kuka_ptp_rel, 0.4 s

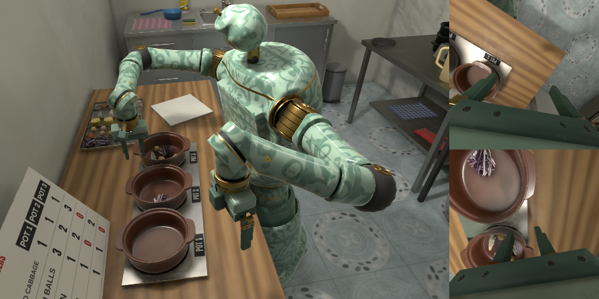R joints 111 27 -99 98 -114 100 -42, 510 -97 129, 0 1 -100, 99 -16 0, 42. L joints 135 82 -99 113 158 -140 88, 400 421 253, 0 0 -100, 0 100 0, 110. Torso joints 246. Base. Camera 613 823 794, -35 -72 -60, -89 45 -1

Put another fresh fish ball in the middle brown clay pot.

R: PTP_REL {A1 2.27, A2 11.84, A3 -3.93, A4 0.77, A5 1.05, A6 -1.33, A7 -18.66}
R: GRIP(36.5)
